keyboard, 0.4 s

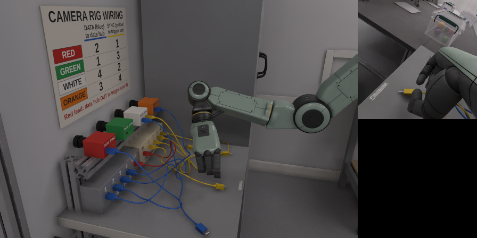R 116 466 740, 21 98 -7, -12 -5 -99, 3, tips 23 40 127, 24 72 129, 8 52 89, -13 49 79. Camera 512, 0 36 93, 100 0 0

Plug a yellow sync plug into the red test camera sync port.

> a1 f2 s1 q2 z4 thumb -1 -3 1 index -1 2 1 middle 0 -1 1
